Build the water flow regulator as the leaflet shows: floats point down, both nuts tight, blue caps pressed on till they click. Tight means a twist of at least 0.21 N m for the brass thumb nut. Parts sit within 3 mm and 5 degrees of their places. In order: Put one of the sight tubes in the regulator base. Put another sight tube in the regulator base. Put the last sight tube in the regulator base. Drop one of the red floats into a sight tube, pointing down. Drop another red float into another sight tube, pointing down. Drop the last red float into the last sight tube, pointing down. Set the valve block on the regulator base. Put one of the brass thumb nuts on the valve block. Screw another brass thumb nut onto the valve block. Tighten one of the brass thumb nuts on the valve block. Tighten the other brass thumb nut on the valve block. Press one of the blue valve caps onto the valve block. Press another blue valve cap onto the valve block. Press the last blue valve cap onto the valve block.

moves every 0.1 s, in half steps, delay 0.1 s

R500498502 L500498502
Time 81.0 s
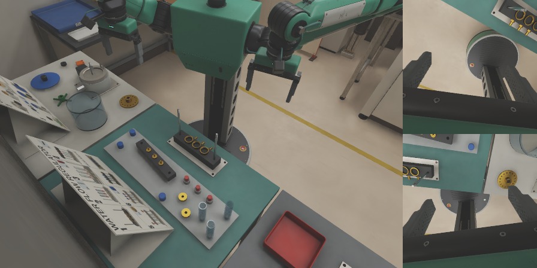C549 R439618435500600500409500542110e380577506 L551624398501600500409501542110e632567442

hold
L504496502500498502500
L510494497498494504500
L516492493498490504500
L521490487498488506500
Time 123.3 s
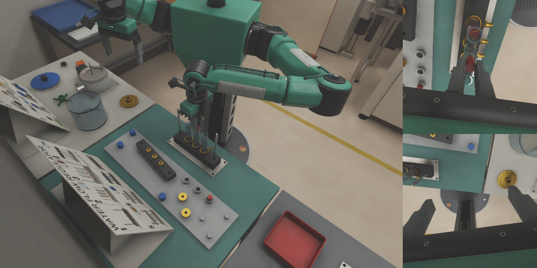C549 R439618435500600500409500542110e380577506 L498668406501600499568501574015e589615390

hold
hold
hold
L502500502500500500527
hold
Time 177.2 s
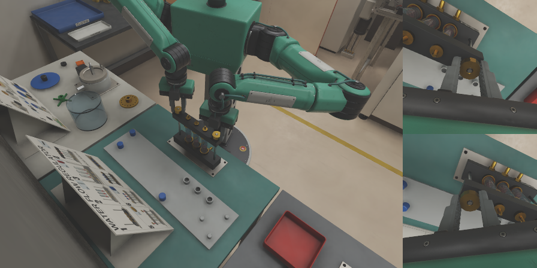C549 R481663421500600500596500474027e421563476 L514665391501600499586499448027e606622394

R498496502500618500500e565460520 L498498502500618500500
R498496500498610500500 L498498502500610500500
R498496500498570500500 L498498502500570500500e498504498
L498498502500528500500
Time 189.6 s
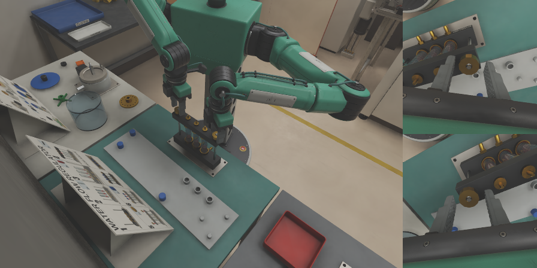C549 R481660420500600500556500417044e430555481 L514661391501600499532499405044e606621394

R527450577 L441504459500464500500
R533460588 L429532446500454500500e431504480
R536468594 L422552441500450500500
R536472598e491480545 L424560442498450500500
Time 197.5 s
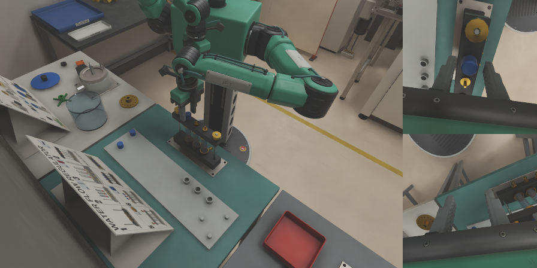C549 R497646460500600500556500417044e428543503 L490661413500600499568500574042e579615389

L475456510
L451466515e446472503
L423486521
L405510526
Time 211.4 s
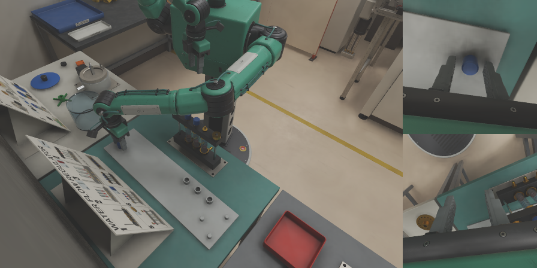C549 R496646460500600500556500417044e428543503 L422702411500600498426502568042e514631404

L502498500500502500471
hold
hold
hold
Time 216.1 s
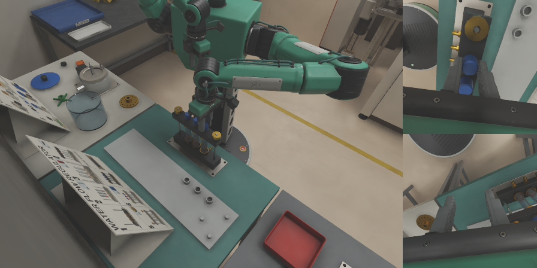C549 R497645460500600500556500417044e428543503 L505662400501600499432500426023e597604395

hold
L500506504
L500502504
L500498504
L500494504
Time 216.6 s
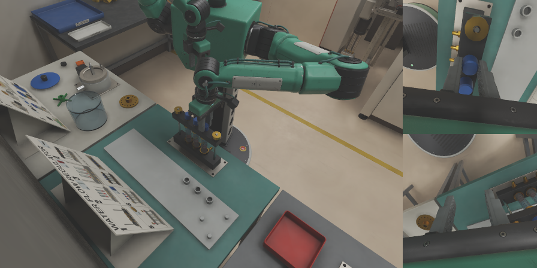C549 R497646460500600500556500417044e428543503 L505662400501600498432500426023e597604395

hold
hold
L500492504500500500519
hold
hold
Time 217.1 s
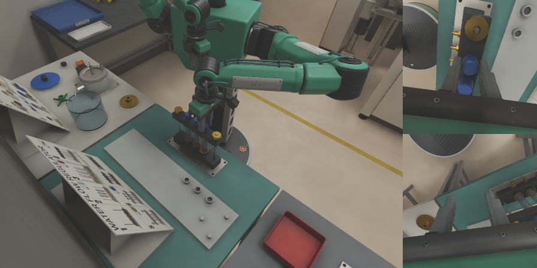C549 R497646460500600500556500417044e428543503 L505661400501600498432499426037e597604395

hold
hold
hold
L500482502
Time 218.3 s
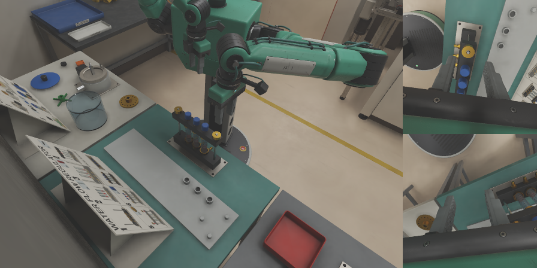C549 R497646460500600500556500417044e428543503 L520637386501600499433500426042e609598401

L529486476
L511496489
hold
L498498504
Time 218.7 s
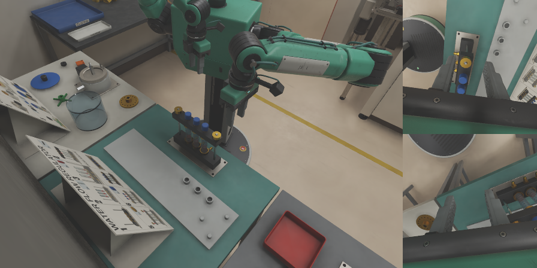C549 R497646460500600500556500417044e428543503 L525634381501600499432500426042e613599403

hold
hold
hold
hold
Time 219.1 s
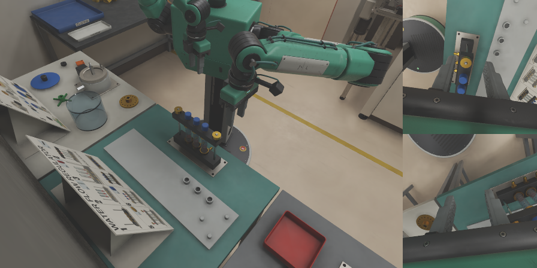C549 R497646460500600500556500417044e428543503 L525634381501600499433500426042e613599403

hold
hold
hold
hold
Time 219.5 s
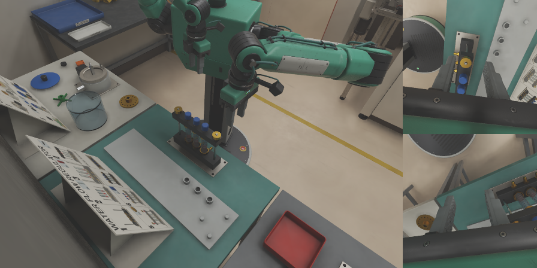C549 R497646460500600500556500417044e428543503 L525634381501600499433500426042e613599403

hold
hold
hold
hold
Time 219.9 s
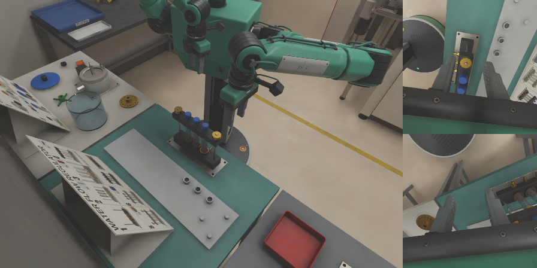C549 R497646460500600500556500417044e428543503 L525634381501600499433500426042e613599403

done
